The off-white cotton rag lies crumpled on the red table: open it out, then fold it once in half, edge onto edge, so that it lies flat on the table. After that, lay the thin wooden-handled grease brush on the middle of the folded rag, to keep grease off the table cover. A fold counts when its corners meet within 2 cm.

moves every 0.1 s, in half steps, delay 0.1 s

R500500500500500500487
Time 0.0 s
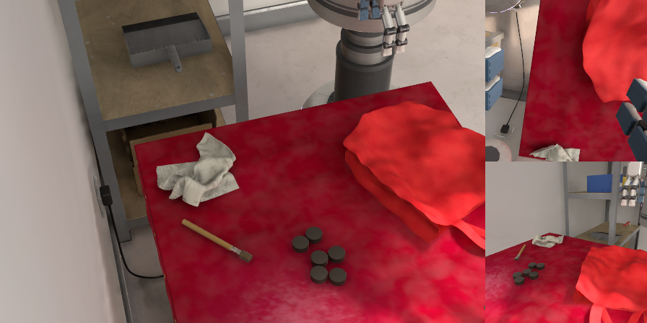C546 R561752580500600500526500403120e562615618

R479504488500494500500
R445510465500486500474
R415516447500478500500
R405518441500476500471
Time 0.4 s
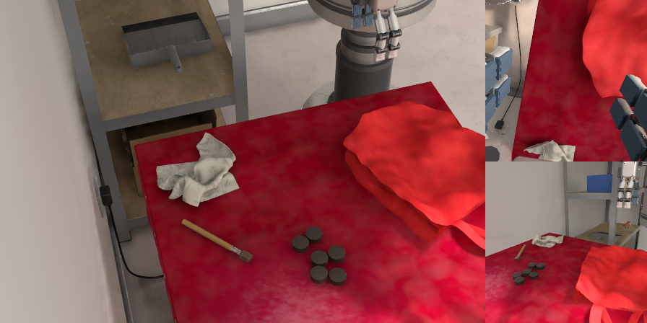C546 R553754575500600500534500406100e557618615

R407516442500476500500
R407516442499476502476
R407516442499476502500
R407518442499476502479
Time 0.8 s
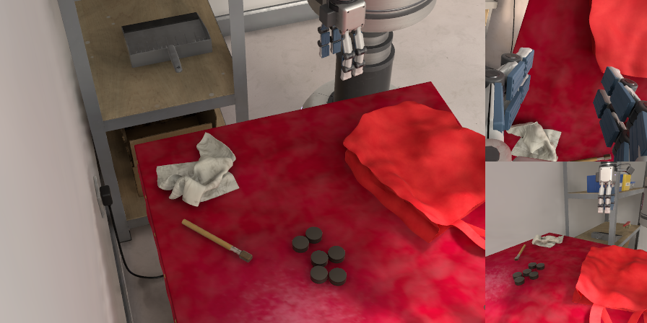C546 R532757562501600500550500414066e546625609

R407516442499476502500
R407518442499476502477
R407516440499476502500
R409518441499476502479
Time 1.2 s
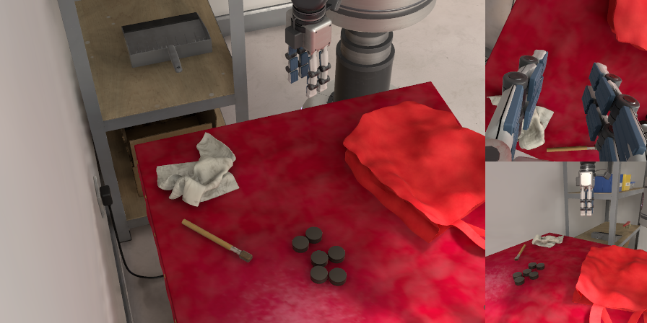C546 R517760553500600501562500422041e536635604

R407516442497476501500
R409518443498476499477
R407516442497476501500
R407518442499476502479
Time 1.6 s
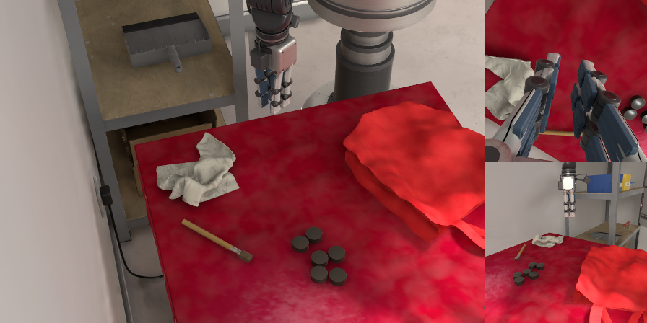C546 R497764540501600500575500434013e527649600

R410516443499476502500
R416516446499478502500
R430512453499482502500
R459508473
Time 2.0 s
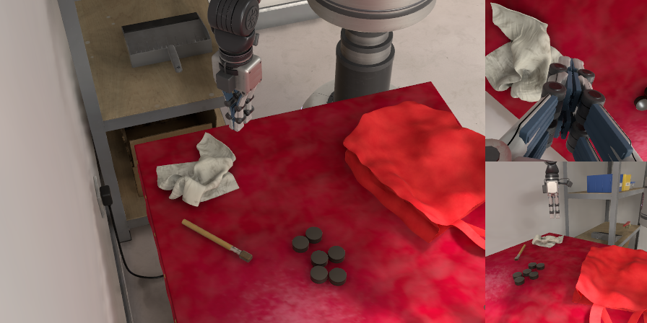C546 R483766532500600501583500444000e520670597

R483502489497496501500
hold
hold
hold
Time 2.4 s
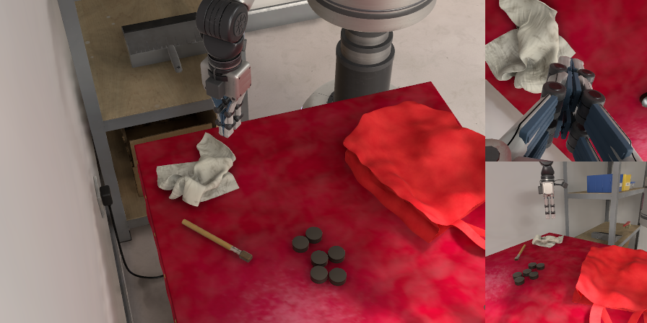C546 R480767531500600500584500446000e519673597

hold
hold
R501510498e500512500
R501524498e500526500
R502542501e500542500
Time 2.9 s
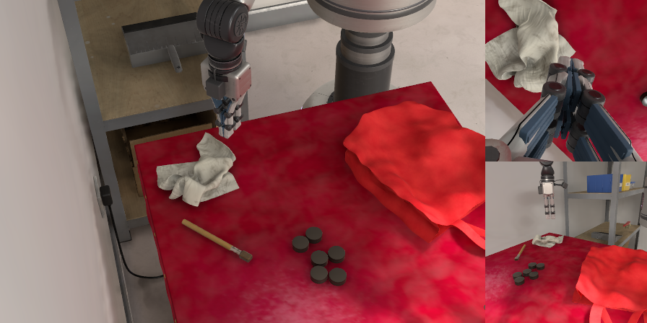C546 R481769530500600500584500446000e519676597

R500552500e500550500
R500562500e500560500
R500560500e500560500
R500556500e500554500
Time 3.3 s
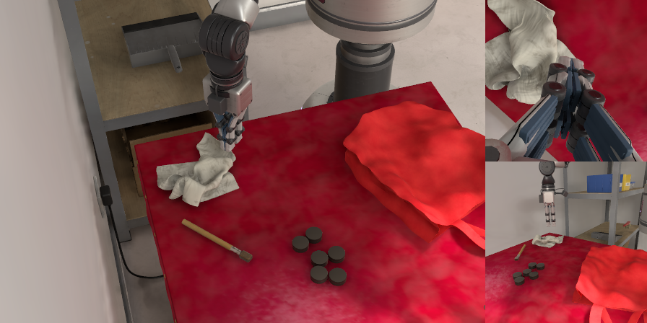C546 R481780530500600500584500446000e519686597

R500550500e500550500
R500550500e500550500
R500550500e500552500
R500548500e500550500
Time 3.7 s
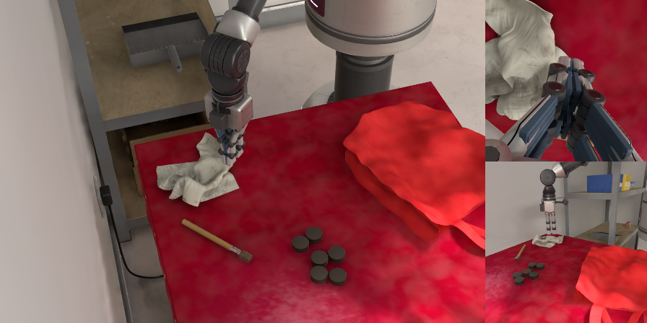C546 R481791530500600500584500446000e519696597

R500546500e500548500
R500538500e500542500
R500524500
hold
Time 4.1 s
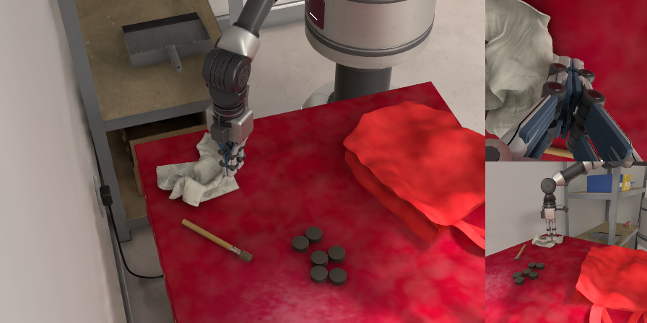C546 R481797530500600500584500446000e519704597

hold
hold
hold
hold
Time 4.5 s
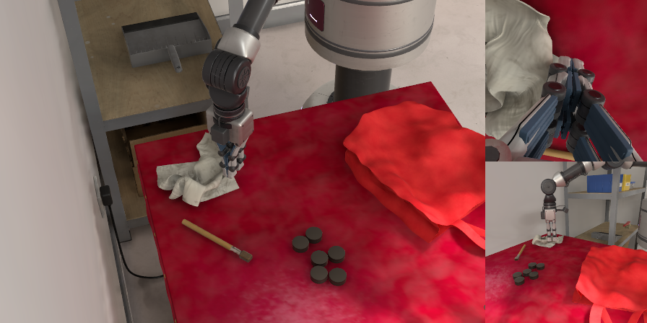C546 R481797530500600500584500446000e519704597

R498518499
R499536497
R498548499
R499540497
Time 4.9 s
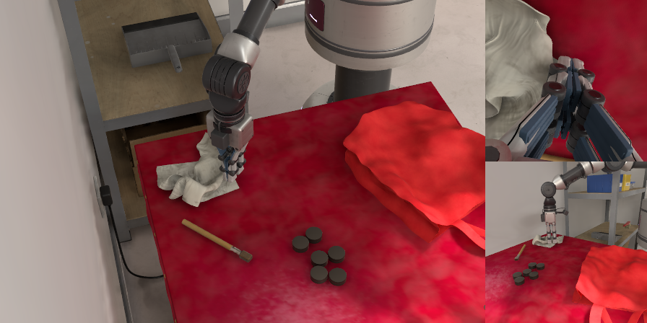C546 R480803530500600500584500446000e519709597

R500524500
hold
hold
hold
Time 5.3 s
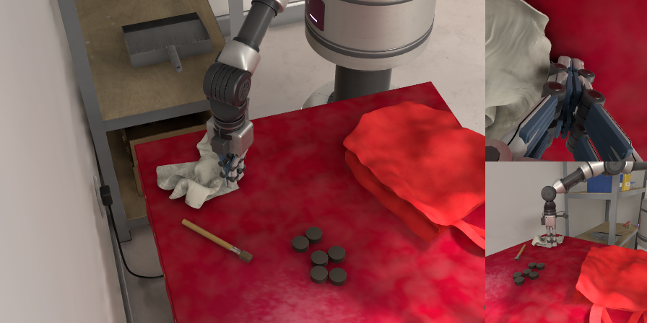C546 R480805530500600500584500446000e519711597

R530506495500496500500
R560504489500492500500
R585504486501490498500
R585504486503490499500
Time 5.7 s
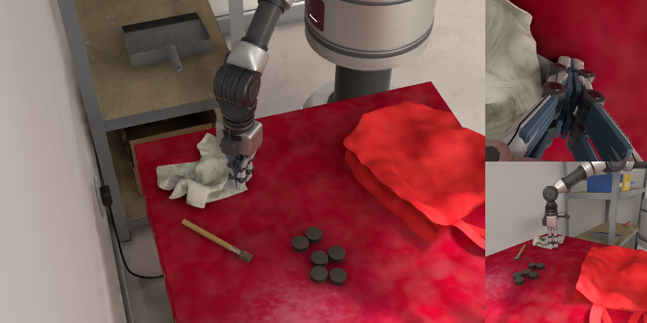C546 R489805528499600499586500449000e523705595

R583504485501490498500
R586504484500488500500
R588504485500488500500
R586504484501490498500
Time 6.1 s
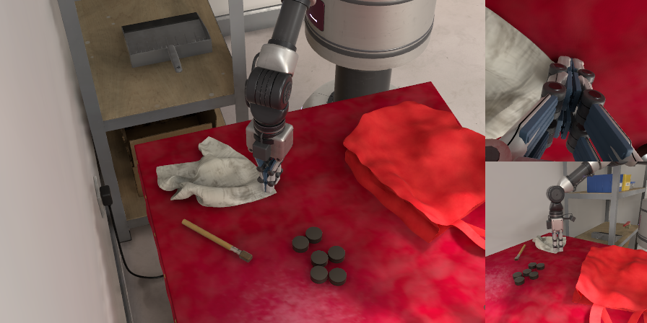C546 R504805525499600500590501455000e531700592

R586504484501490498500
R585504486501490498500
R588504485501488498500
R580504486501490498500
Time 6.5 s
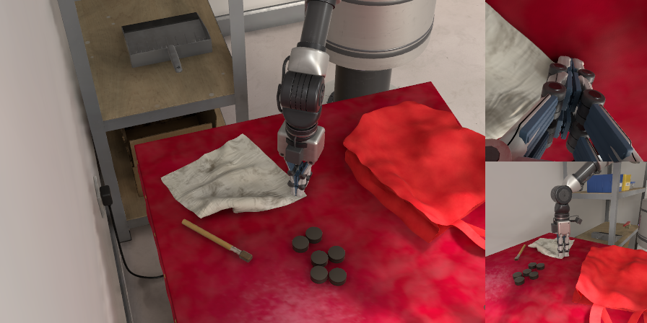C546 R520805522499600500592500461000e539698590

R555504491501492498500
hold
R506504500
hold
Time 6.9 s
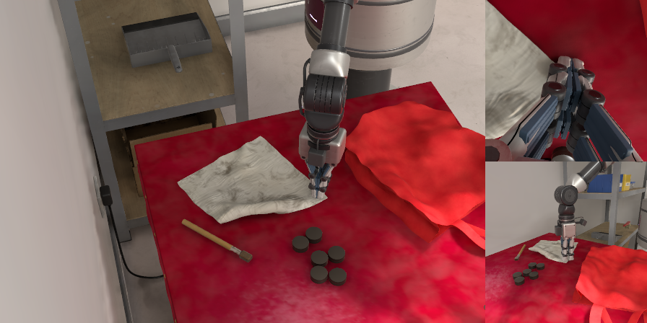C546 R527805521500600500594500465000e543697589

hold
R499500502
R490472505500504500500
R475440509500508500500
R446424517500514500500
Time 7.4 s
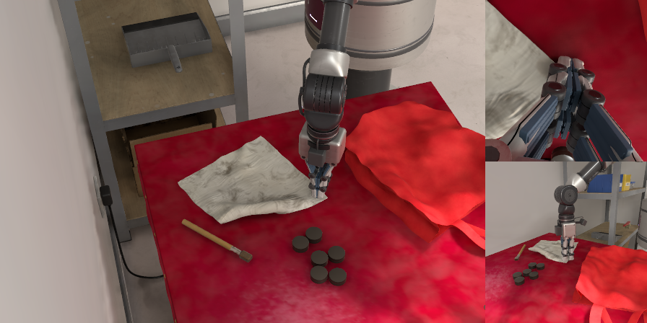C546 R526802521500600500593500463000e542693590

R421438527500520500500
R401466532500526500500
R394484536500528500500
R391496537501530498500
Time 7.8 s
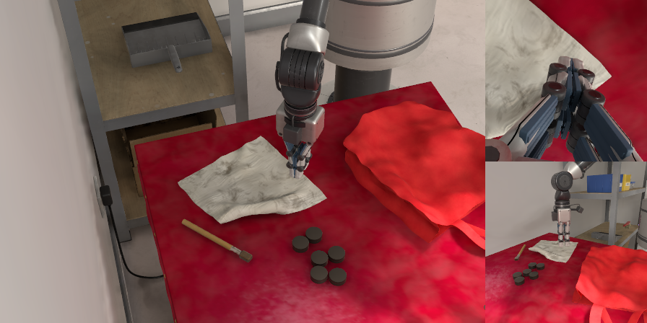C546 R508791527500600499586500449000e533687595

R389500536500530500500
R389502536502530501500
R391506537501530503500
R396522535500528500500
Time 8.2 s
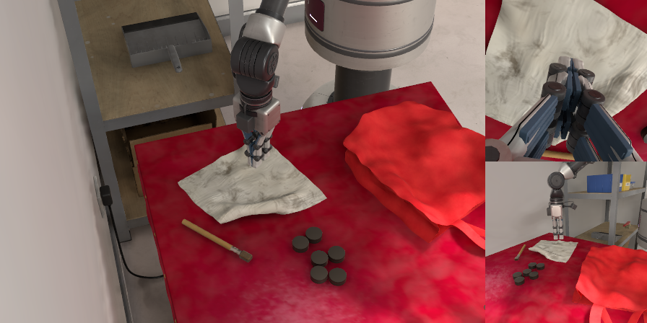C546 R487791534500600500574500432000e522690599

R406540532500524500500
R428554524500518500500
R454558514499512502500
R478550506499506502500
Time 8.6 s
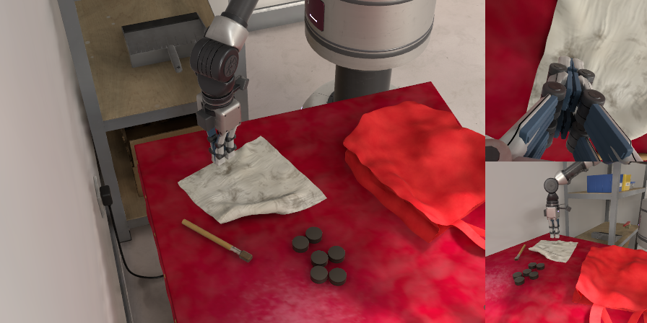C546 R472800539501600500564500423000e513701601

R493536506499504502500
R499518523500508500500
R500508549500516500500
R498504570500522500500
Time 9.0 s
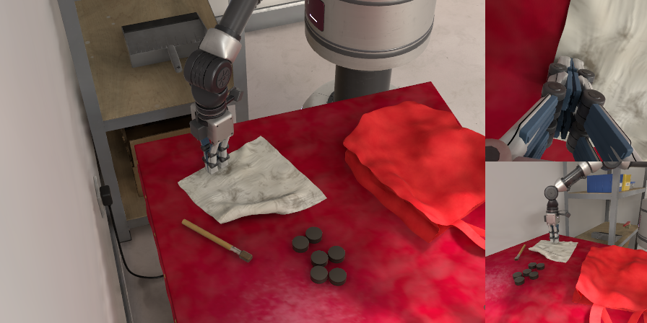C546 R471805542500600500561500421000e512700602

R500504577502524501500
R500504577502524501500
R500504577503524499500
R500504577501524498500
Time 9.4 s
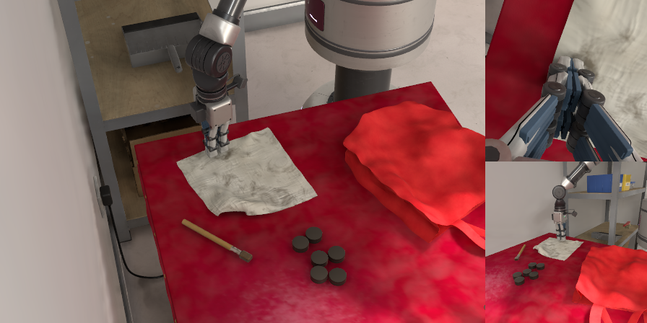C546 R471805558500600500546500411000e510688607

R499504573501522498500
R500504549502514501500
R501504524502506501500
hold
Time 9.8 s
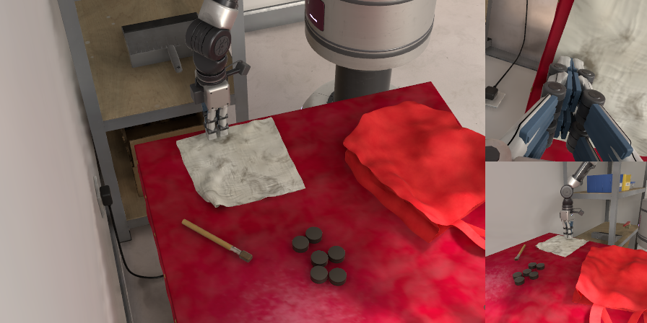C546 R470805567500600499536499407000e509682611

hold
R512476496503494499500
R524450488503488499500
R545442468500476500500
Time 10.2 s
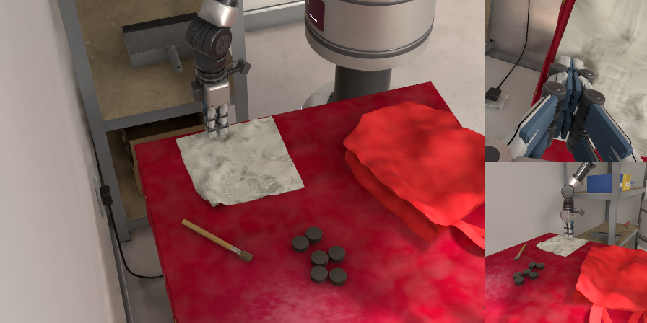C546 R472801566500600500539500408000e510679611

R562458458500466500500
R574480449500458500500
R574492447500458500500
R574498447500458500500
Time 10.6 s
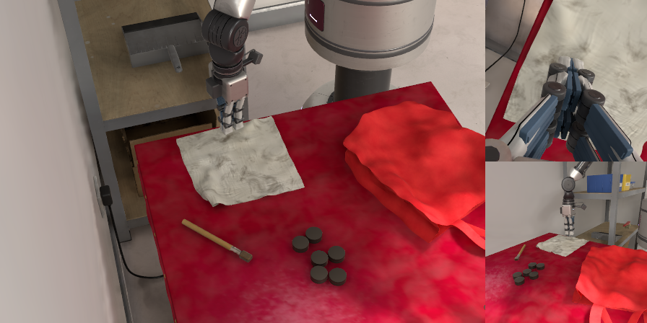C546 R483795559500600500558500419000e519675608

R574500447500458500500
R575506450500458500500
R573512451500460500500
R567526455501462498500
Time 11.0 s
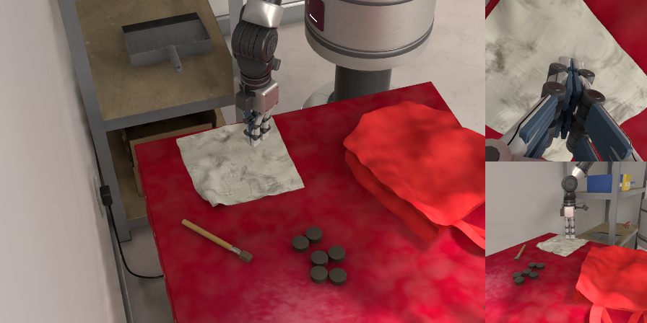C546 R498795549499600500578501438000e527676602

R556536462501468498500
R535544477498480499500
R518544488498492499500
R517530496
